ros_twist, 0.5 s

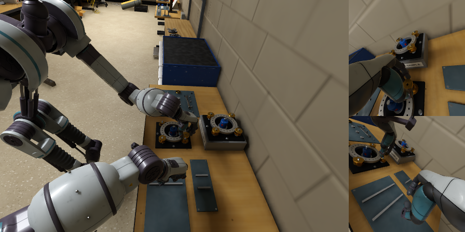R 607 -366 902, -1 1 -100, 91 42 -1, 10, tips 24 37 133, 26 79 135, 8 54 93. L 697 -96 884, 0 0 -100, -84 -54 0, 32, tips 22 -30 153, 34 -83 155, 9 -82 155. Base. Camera 548 -707 1554, 9 74 -66, 100 -5 8

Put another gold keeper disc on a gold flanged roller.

right_twist: {linear: {x: 0.000, y: 0.000, z: 0.000}, angular: {x: 0.00, y: 0.00, z: 0.00}}
right_gripper: {position: 0.010}
right_thumb: {thumb_x: 0.000, thumb_y: 0.000, thumb_z: 0.000}
right_index: {index_x: 0.000, index_y: 0.000, index_z: 0.000}
right_middle: {middle_x: 0.000, middle_y: 0.000, middle_z: 0.000}
left_twist: {linear: {x: 0.000, y: -0.004, z: -0.018}, angular: {x: 0.00, y: 0.01, z: 0.01}}
left_gripper: {position: 0.017}
left_thumb: {thumb_x: 0.000, thumb_y: 0.000, thumb_z: 0.000}
left_index: {index_x: 0.000, index_y: 0.000, index_z: 0.000}
left_middle: {middle_x: 0.000, middle_y: 0.000, middle_z: 0.000}
cmd_vel: {linear: {x: 0.000, y: 0.000}, angular: {z: 0.000}}
